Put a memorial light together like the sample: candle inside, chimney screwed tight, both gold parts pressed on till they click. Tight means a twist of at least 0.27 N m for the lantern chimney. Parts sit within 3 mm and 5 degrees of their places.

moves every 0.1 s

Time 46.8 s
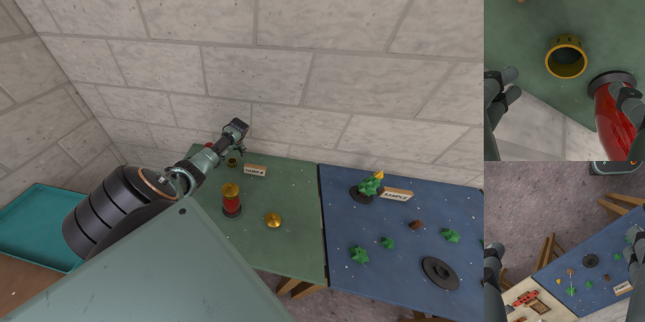C547 R632562190500600500433500574126t500425646i512574647m488574647e594535127 L488668415483595527416500446096t500557645i512444646m488445646e457611332 E547547

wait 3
L499500499
L499500500
L499500500
hold
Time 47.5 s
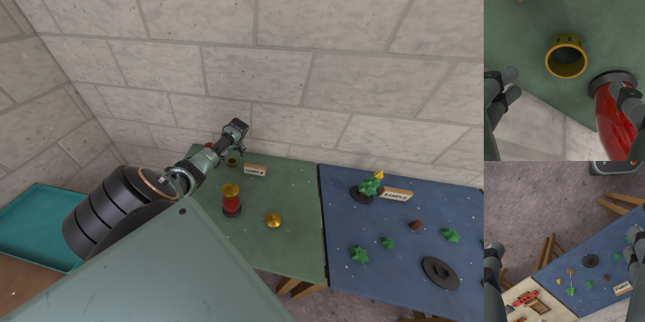C547 R632562190500600500433500574126t500425646i512574647m488574647e594535127 L488668415483595527416500446096t500557645i512444646m488445646e457611332 E547547

hold
L498509498t500493500i500509500m500510500
L497518496i500512500m500511500
L497522497t500491500i500506500m500506500
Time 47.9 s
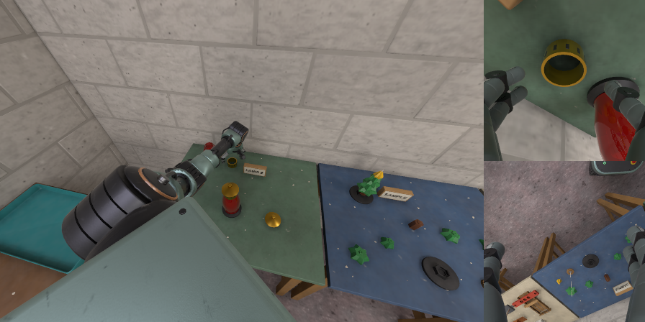C547 R632562190500600500433500574126t500425646i512574647m488574647e594535127 L488673415483595526416500446082t500552645i512453646m488453646e458612331 E547547

L498520499t500493500i500505500m500505500
L500517500t500497501i500505500m500505500
L500513499t500503500i500503500m500503500
L500507500t500499500
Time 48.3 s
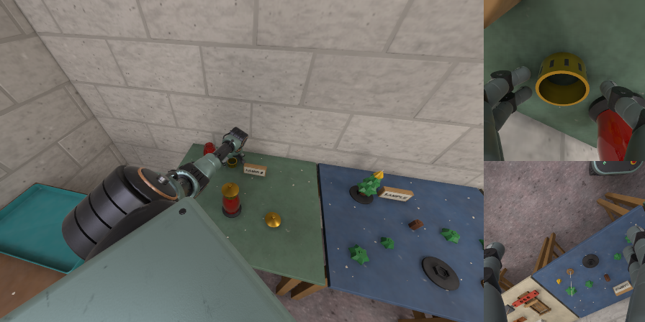C547 R632562190500600500433500574126t500425646i512574647m488574647e594535127 L488680415483595527416500446075t500549645i512456646m488457646e460613330 E547547

Lt500497500i500503500m500503500
Lt500486500i500510500m500510500
L499499499t500498500i500499500m500499500
Lt500498500i500503500m500503500
